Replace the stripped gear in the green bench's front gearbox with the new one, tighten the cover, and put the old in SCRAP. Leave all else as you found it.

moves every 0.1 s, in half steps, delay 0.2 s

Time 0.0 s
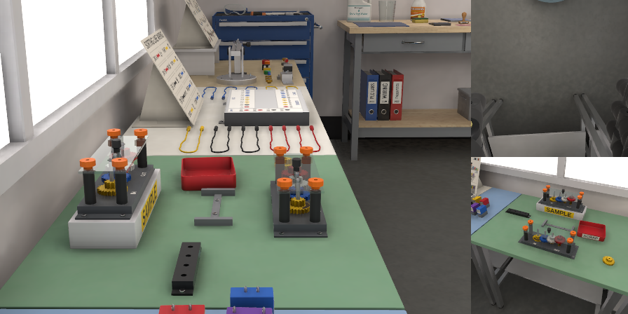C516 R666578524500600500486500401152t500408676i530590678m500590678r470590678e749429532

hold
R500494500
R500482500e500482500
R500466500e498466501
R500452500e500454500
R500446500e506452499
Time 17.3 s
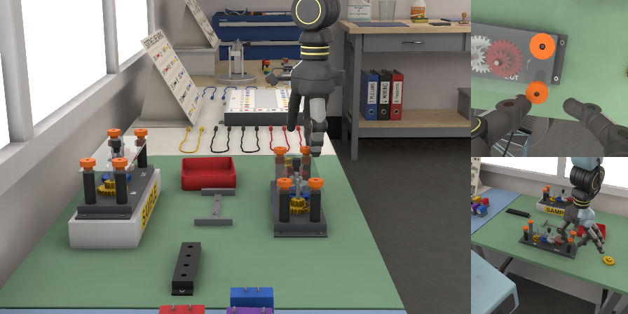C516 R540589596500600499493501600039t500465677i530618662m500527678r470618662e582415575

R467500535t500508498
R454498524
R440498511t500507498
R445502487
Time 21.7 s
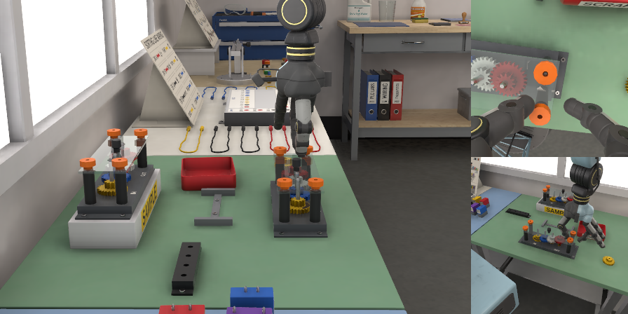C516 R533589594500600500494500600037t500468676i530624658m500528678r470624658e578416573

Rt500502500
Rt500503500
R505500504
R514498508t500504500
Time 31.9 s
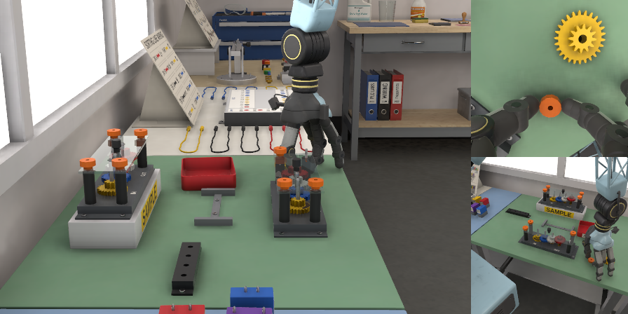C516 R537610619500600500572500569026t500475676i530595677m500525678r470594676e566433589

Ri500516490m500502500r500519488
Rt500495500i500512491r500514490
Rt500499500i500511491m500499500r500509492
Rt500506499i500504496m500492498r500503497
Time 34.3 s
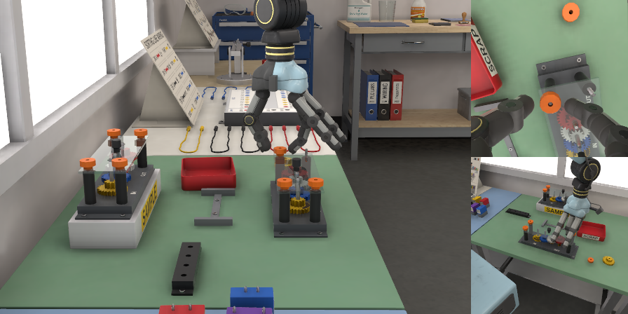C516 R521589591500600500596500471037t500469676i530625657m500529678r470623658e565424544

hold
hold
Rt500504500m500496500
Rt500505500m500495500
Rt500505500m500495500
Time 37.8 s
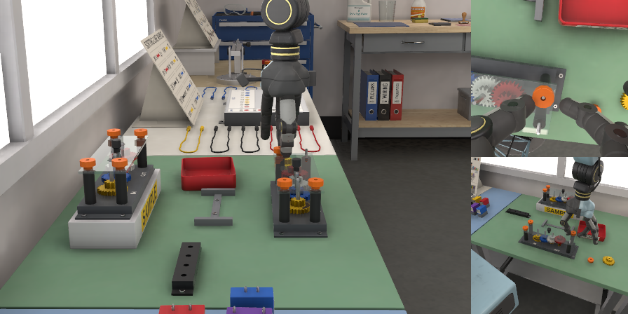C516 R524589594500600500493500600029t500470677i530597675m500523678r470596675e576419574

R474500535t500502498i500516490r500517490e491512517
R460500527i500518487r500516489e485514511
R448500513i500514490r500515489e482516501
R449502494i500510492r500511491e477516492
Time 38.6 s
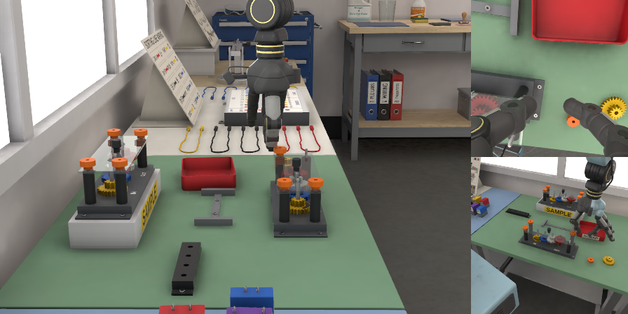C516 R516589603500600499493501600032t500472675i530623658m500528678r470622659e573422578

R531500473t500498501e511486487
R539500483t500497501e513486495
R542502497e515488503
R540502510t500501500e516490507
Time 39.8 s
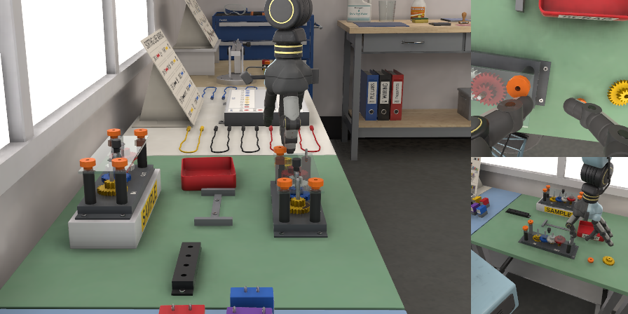C516 R526589602501600499492501600037t500468676i530625657m500528678r470625657e577420579

R457502476
R477500463t500497501
R496500461t500496501
R515500462t500495501
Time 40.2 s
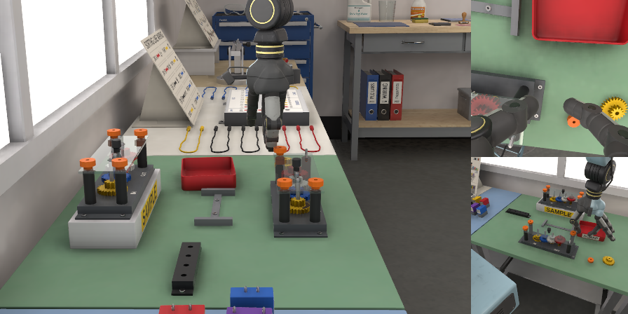C516 R516589603501600499493501600030t500474675i530625657m500528678r470625657e573423578

R530498472t500495501
R539500483
R543500499t500498501
R540500510
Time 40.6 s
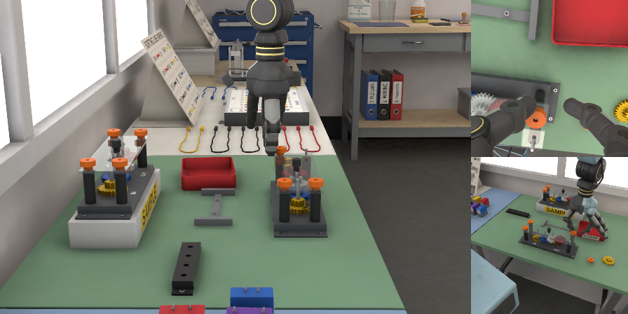C516 R517589595500600500494500600035t500470676i530625657m500528678r470625657e573421573

R534500520
R527500531t500504499
R513500539t500505499
R493500541t500506499
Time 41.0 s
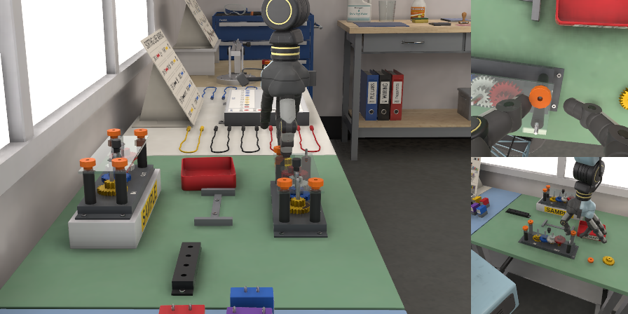C516 R525589595500600500494500600039t500465677i530625657m500528678r470625657e576419574

R475500537t500507499
R459500530t500508498
R446500514
R435500498t500504499
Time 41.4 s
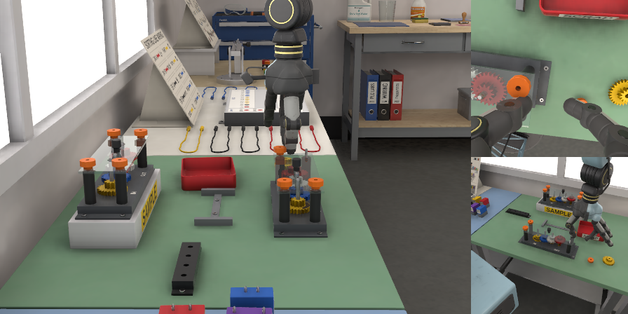C516 R526589602501600499493501600039t500466677i530625657m500528678r470625657e577420578

R457502476t500499500
R477500463t500497501
R496498461t500496501
R515500462t500495501
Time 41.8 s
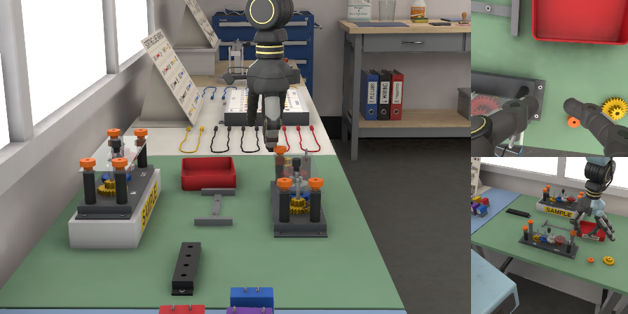C516 R516589603501600499493501600030t500475675i530625657m500528678r470625657e572423577

R531500473t500495501
R540500485t500495501
R543500499t500497501
R540500510
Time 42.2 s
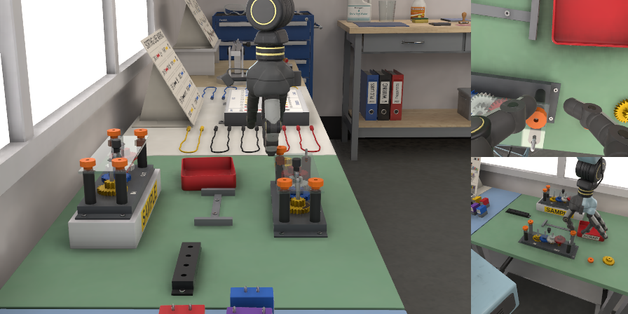C516 R516589595500600500494500600033t500472675i530625657m500528678r470625657e573421573

R532500521t500502500e516492521
R527500531t500504499e515496526
R513500539t500505499e509500525
R495500540e501508522
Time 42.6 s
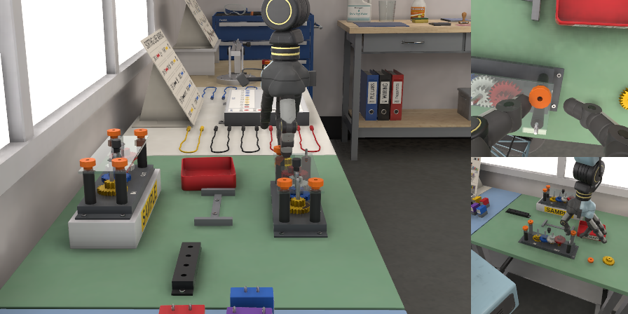C516 R525589596500600500494500600040t500465677i530625657m500528678r470625657e576419574

R475500537t500507498e492512518
R459500530t500508498e486514512
R447500516e480516502
R434498500t500505499e477516492
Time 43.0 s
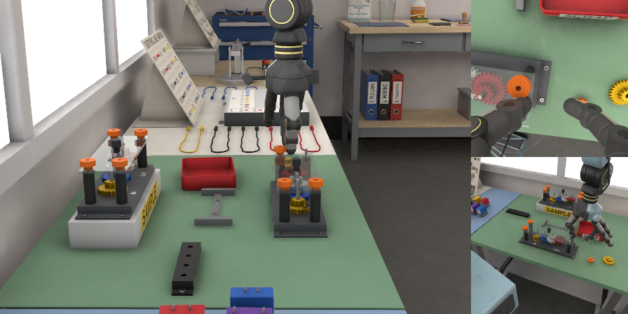C516 R526589603501600499493501600038t500467676i530625657m500528678r470625657e577420579

R457502476t500499500e479512482
R476500461t500498501e485502474
R496500461t500496501e497494474
R515500462t500495502e506490478
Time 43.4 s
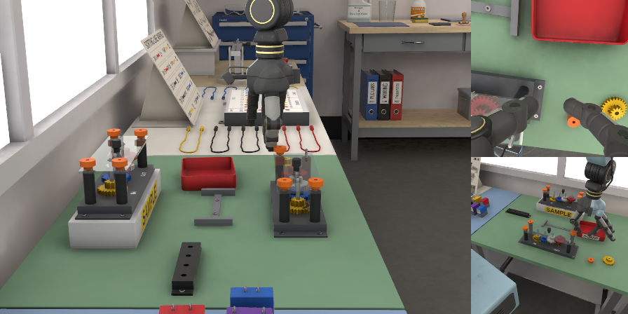C516 R516589603501600499493501600030t500474675i530625657m500528678r470625657e573423578

R531498473t500495501e513486486
R539500483t500495501e515486494
R534500495t500497500e512490500
R517500502e506494503
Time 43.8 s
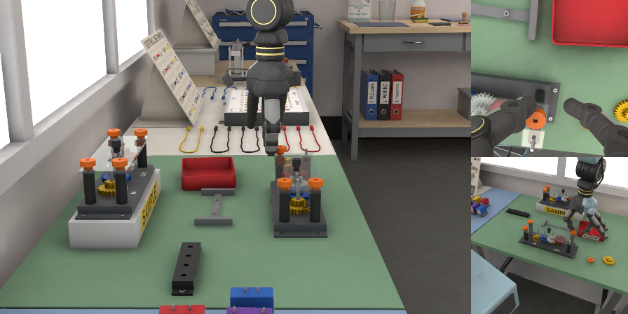C516 R516589596500600500494500600033t500472676i530625657m500528678r470625657e573421573

Rt500502500e502498503
hold
Rt500504500
R510500506t500505499
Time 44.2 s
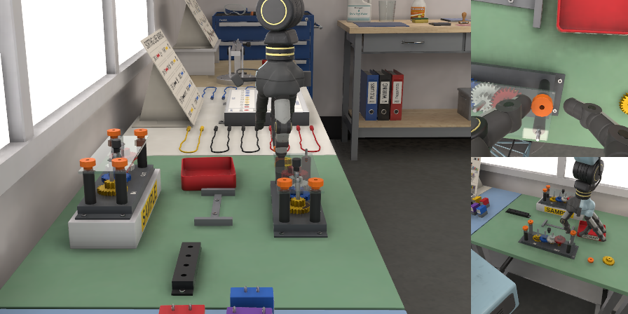C516 R521589594500600500494500600039t500466677i530625657m500528678r470625657e574420573

R524498510t500506499
R530498520
R527498531t500507499
R513500539t500507498
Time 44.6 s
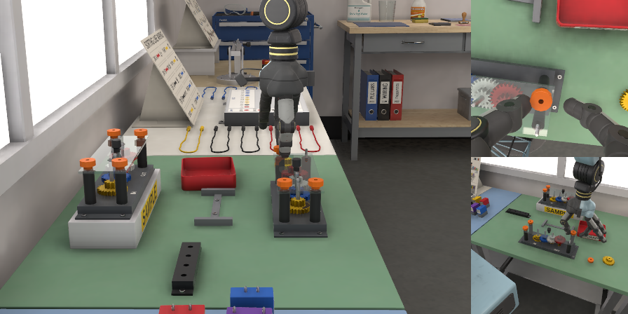C516 R524589595500600499494501600038t500466677i530625657m500528678r470625657e575419574

R493500541t500508498
R475500537
R459500530t500506498
R449500515t500503499
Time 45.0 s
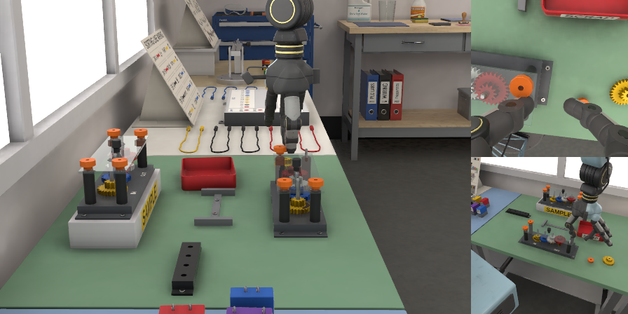C516 R526589602500600499493501600034t500470676i530625657m500528678r470625657e577419578

R451502495t500499501
R462500478t500497501
R475498464t500496501
R495498459t500495501
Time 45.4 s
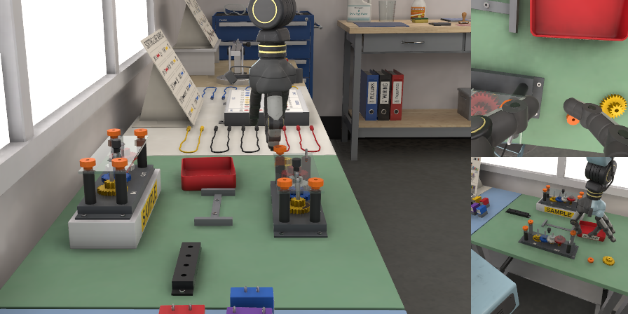C516 R517589604500600499493501600030t500475675i530625657m500528678r470625657e574422579

R517500461t500495501
R531500473t500496501
R540500485t500496501
R543502499
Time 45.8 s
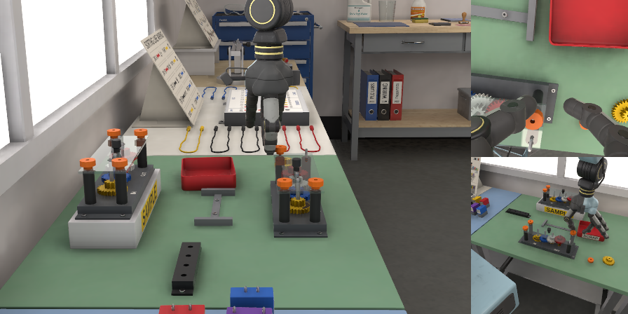C516 R515589597500600500494500600033t500472675i530625657m500528678r470625657e572421574

R540500510t500501500
R534500520t500503500
R527500531t500504499
R513500539t500506499
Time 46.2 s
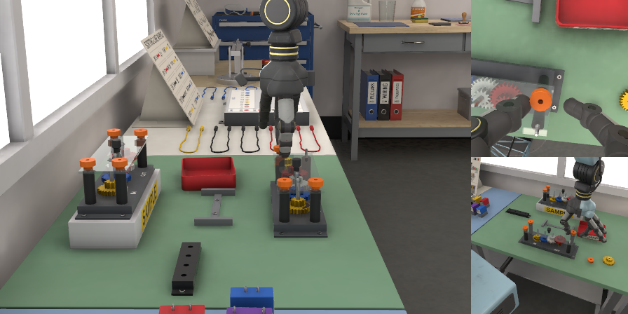C516 R524589595500600500494500600040t500465677i530625657m500528678r470625657e575419573

R493500541
R474500535t500507499
R459500530t500508498
R449500515t500506498e485516506
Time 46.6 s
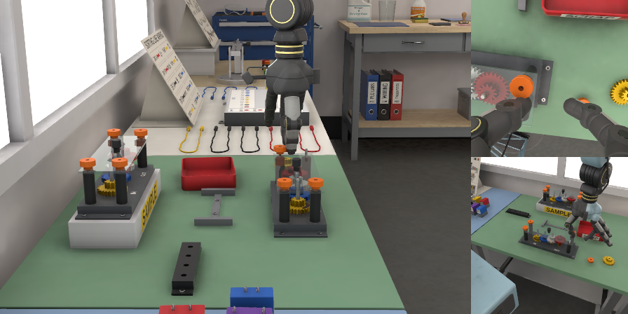C516 R526589602501600499493501600038t500467677i530625657m500528678r470625657e577419577

R439500497t500503499e480516497
R459502475e480510484
R474500462t500497501e485502474
R496500461t500496501e497494474
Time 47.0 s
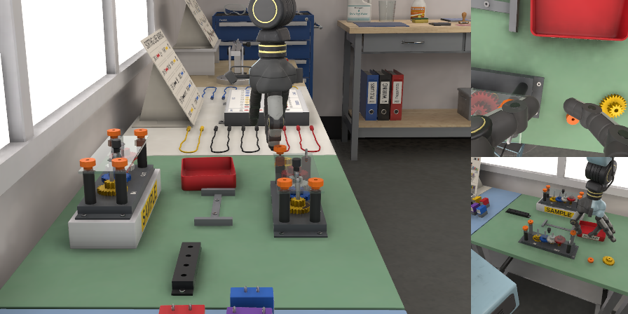C516 R518589604501600499493501600030t500475674i530625657m500528678r470625657e574422579

R516500463t500494502e506488478
R531498473e513486486
R540500482t500495502e515486494
R533502489t500498500e511490496
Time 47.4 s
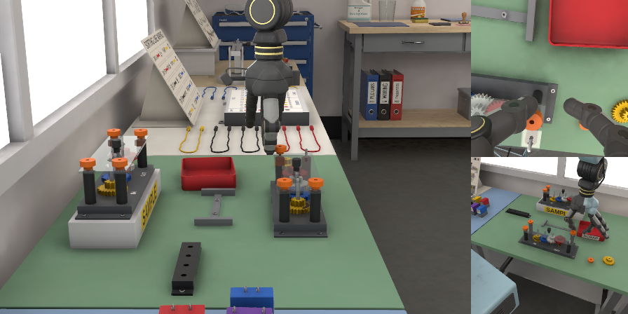C516 R515589597500600500494500600031t500473675i530625657m500528678r470625657e572422574

R517502486e505494493
R505502484t500501499e500496491
Rt500502500e500498496
Rt500502500
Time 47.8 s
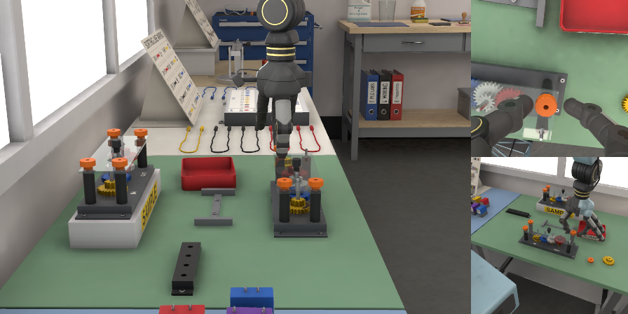C516 R521589592500600500494500600037t500468676i530625657m500528678r470625657e575419572

hold
Rm500499500
Rt500504500m500496500
R500498500t500506500m500495500
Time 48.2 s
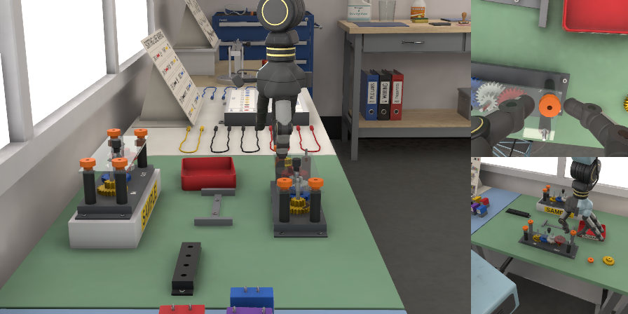C516 R521589592500600500494500600035t500469676i530625657m500528678r470625657e575419572

Rm500495500
Rt500506500m500495500
Rt500506500m500495500
Rt500502499m500498499
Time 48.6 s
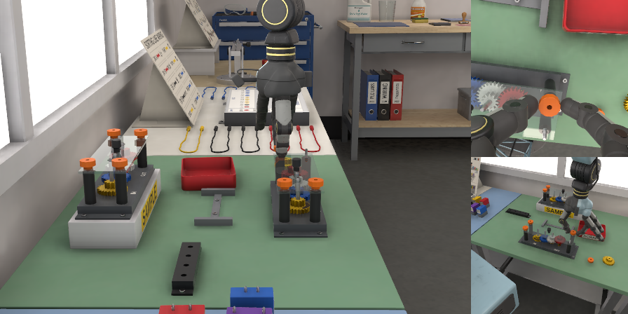C516 R521589592500600500494500600026t500474676i530625657m500523678r470625657e575419572

Rt500505498i500497503m500491497r500498502
Rt500509496i500493506m500484494r500494505
Rt500511496i500493506m500481493r500492507
Ri500492506r500492506
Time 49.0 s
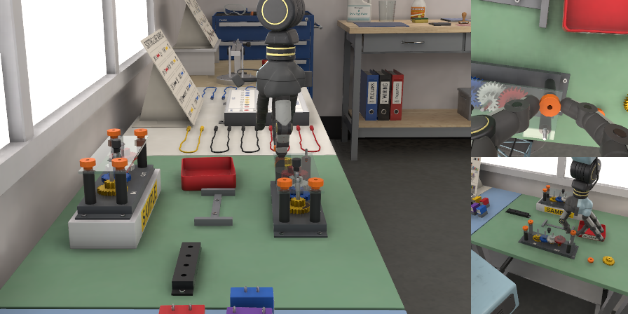C516 R521589592500600500494500600023t500476676i530624658m500522678r470624658e575419572

R500500500500472500500t500511496i500492506m500481493r500492506
R500500500500430500500i500492506r500492506
R500500500500402500500i500492505r500492505
R500498500500394500500i500492505r500492505
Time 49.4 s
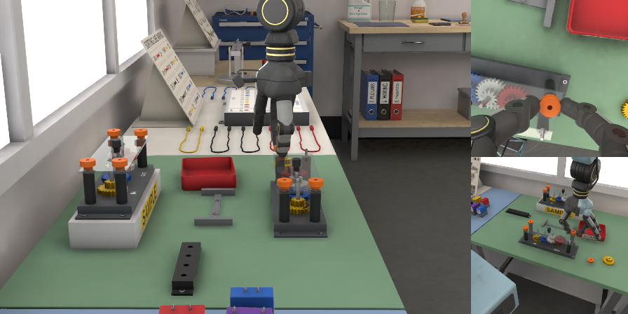C516 R521589592500600500480500598022t500477676i530614666m500522678r470614666e575419572

R500498500500420500500i500492505r500494504
R501496502500462500500i500492505r500493504
R502496499
R502498499500500500500r500497501
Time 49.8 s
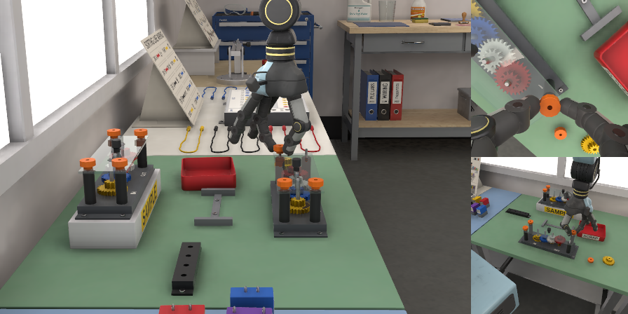C516 R521589592500600500426500567021t500477676i530604672m500522678r470605672e578419580

Rr500498501
R500500500r500497501
hold
R500494500
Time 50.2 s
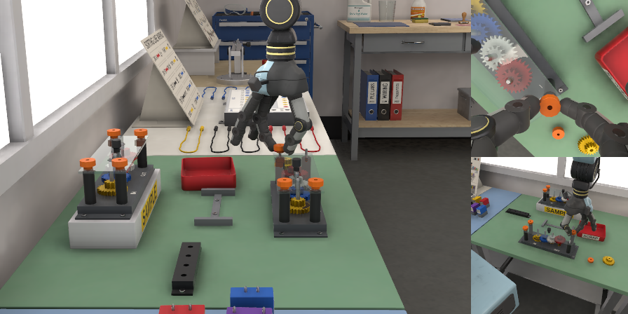C516 R521589592500600500425500566021t500477676i530600675m500522678r470600674e578419581

R500486500r500497501
R500472500
R501464497
R502460478500496500500e529476491
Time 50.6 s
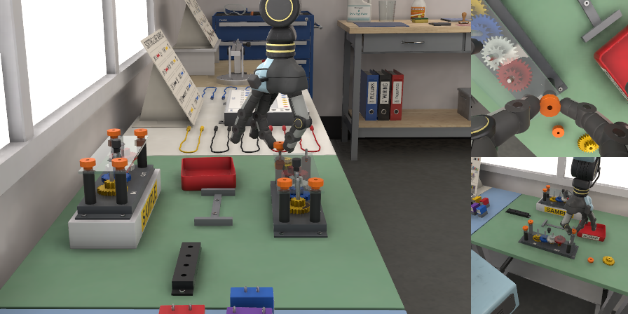C516 R521587592500600500425500566021t500477676i530600675m500522678r470596676e579418580

R504462445500490500500
R505472415500484500500
R506486396500480500500
R507496390500478500500
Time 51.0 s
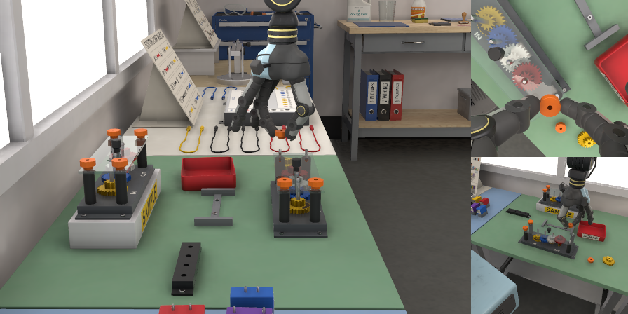C516 R522579585500600500422500563021t500477676i530600675m500522678r470595676e585414578

R507500390499476498500
R508502388499476498500
R506506389498474501500
R506510389498474501500
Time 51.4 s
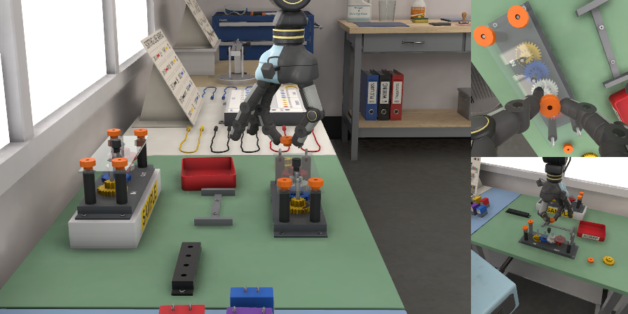C516 R523578562500600500413500549021t500477676i530600675m500522678r470595676e585411567

R507516390500472500500
R506524391499472498500
R508534395497474499500
R507546402498476501500
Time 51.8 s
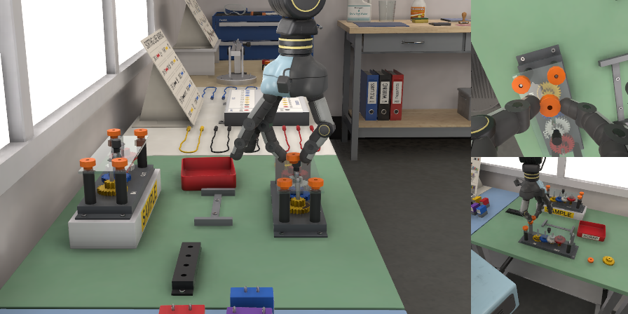C516 R524580542500600500406500534021t500477676i530600675m500522678r470595676e582411556

R507558407498476501500
R505570419500478500500e441548448
R504582441500480500500
R503580464498484501500
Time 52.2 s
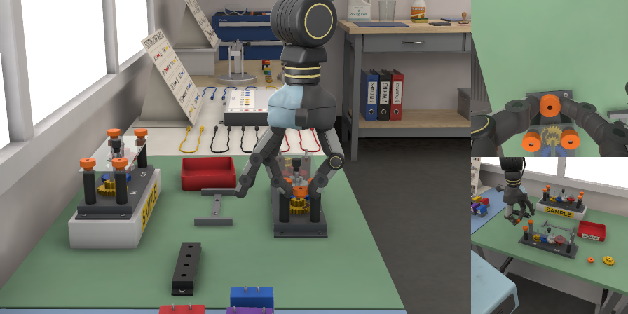C516 R526591518500600500401500514021t500477676i530600675m500522678r470595676e573417544

R503570480498488501500
R501550493
R500532500
R500516500
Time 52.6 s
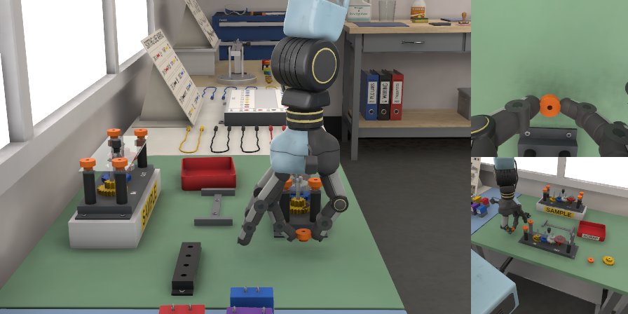C516 R526607511501600500400501503021t500477676i530600675m500522678r470595676e561428535

R501506502
hold
R501500502501498502500
hold
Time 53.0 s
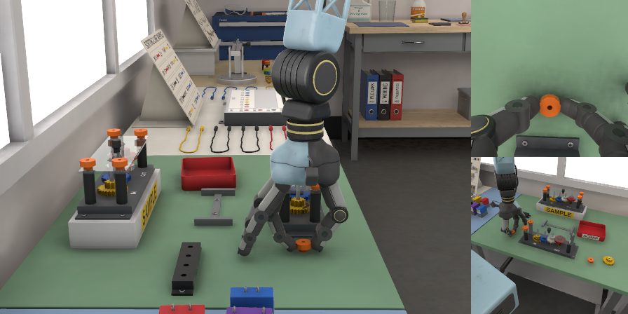C516 R526610511500600500400500503021t500477676i530600675m500522678r470595676e558432533

R500500500500500500500
hold
Rt500510497m500482493
Rt500505498m500491497
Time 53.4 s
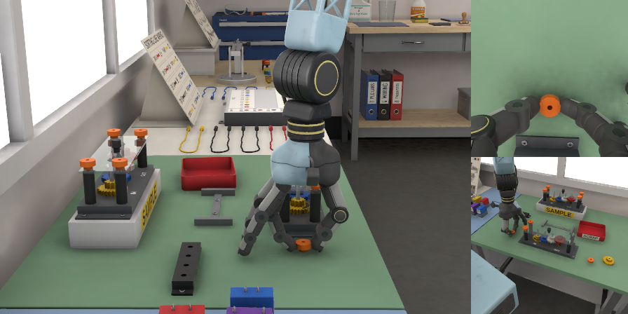C516 R526610511500600500400500502021t500477676i530600675m500522678r470595676e559432533

Rt500499500m500500501
Rm500501500
hold
Rt500499500m500501500
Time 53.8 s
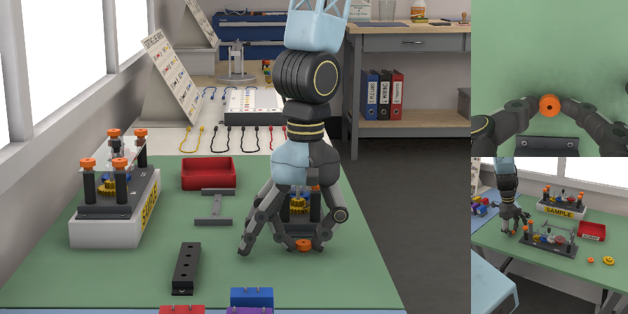C516 R526610511500600500400500502024t500475676i530600675m500522679r470595676e558432533

Rm500501500
Rt500494500i500503498m500505500r500504498
Rt500492500i500514491m500508499r500515492
Rt500494500i500515490m500506499r500520488
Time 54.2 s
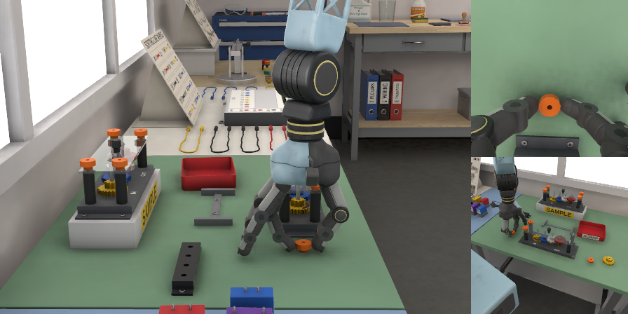C516 R526610511500600500400500502027t500474676i530600675m500524679r470595676e559432533

Rt500497500i500516489m500503500r500519488
Ri500513490m500500501r500515489
Ri500510492m500499500
Rm500499500r500506495
